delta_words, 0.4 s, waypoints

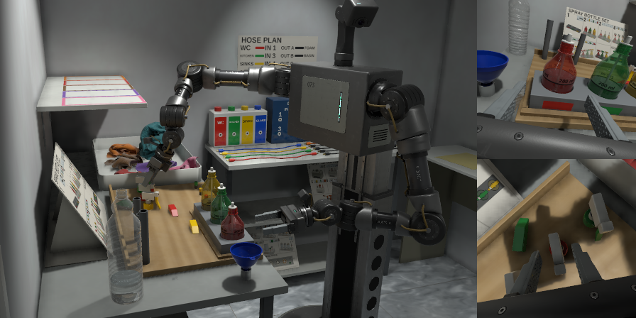R -332 598 1686, -49 87 10, 20 0 98, 46. L 88 604 1325, -97 14 -20, -20 1 98, 89. Base. Camera 695, 1 29 96, 100 -2 0

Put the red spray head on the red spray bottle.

R left 5 down 8 away 2 L right 0 tipaway 0 close 1 B500500500
